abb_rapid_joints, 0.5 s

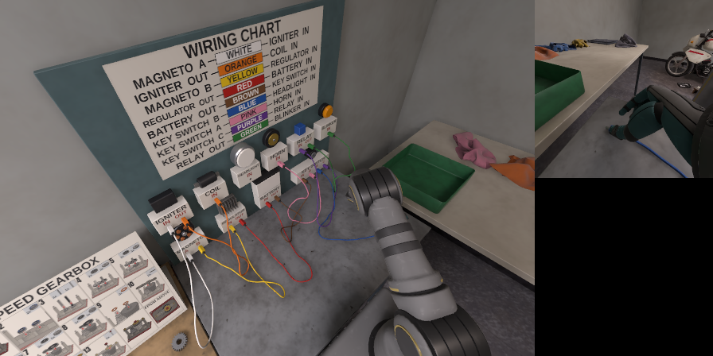R joints 24 61 -20 87 137 -55 9, 296 -417 50, 1 -65 -76, -100 -2 0, 12, tips 12 22 105, 13 57 105, 5 36 62. Torso joints 595. Base. Camera 124 252 800, 60 -40 -69, -62 -78 -8
MoveAbsJ [24.5,61.2,-19.9,87.4,136.6,-54.8,9.2], vmax, fine, tool0;
g_MoveTo 12.5;
Set_thumb [12.4,21.7,104.6];
Set_index [12.9,57.3,105.2];
Set_middle [5.5,36.1,61.8];
Set_torso [595.3];
Set_base [0.0,0.0,0.0];

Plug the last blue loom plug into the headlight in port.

MoveAbsJ [25.3,64.7,-19.1,84.5,137.6,-55.5,10.4], vmax, fine, tool0;
g_MoveTo 12.0;
Set_thumb [12.6,21.7,104.6];
Set_index [12.9,58.0,104.8];
Set_middle [5.4,36.4,61.7];
